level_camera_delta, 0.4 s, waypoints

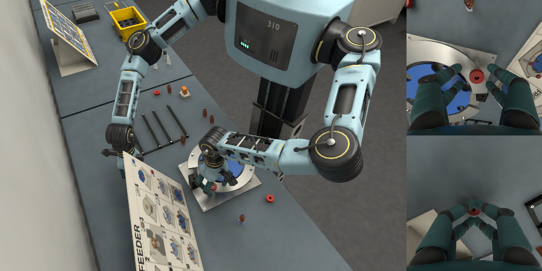R -271 875 569, 0 100 -1, 17 1 98, 0, tips 19 -3 130, 19 6 131, -19 4 130, -19 -5 130. L 20 810 483, 0 100 0, -76 0 -65, 43, tips 19 30 131, 19 -29 131, -19 -29 131, -19 30 131. Base. Camera 1753, -1 76 65, 100 2 0

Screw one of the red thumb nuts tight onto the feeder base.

R499501499500500500501t500506497i500489495m500491495r500511495 L496498498501501501499t500500500i500500500m500500500r500499500
